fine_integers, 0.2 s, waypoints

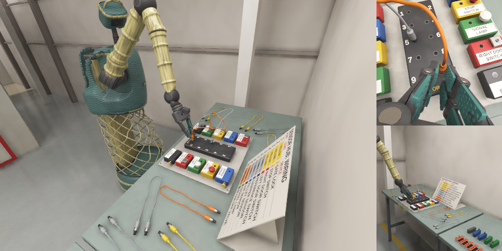R 649 -511 953, 45 -31 -84, -76 -62 -18, 14. Base. Camera 794 -1313 1510, -16 84 -52, 99 16 -5
64861,-51133,95309,26207,-13217,8702,1368,0,0,0

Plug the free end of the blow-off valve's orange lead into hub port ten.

65038,-51042,94866,25986,-13000,8926,0,-9,3,-1
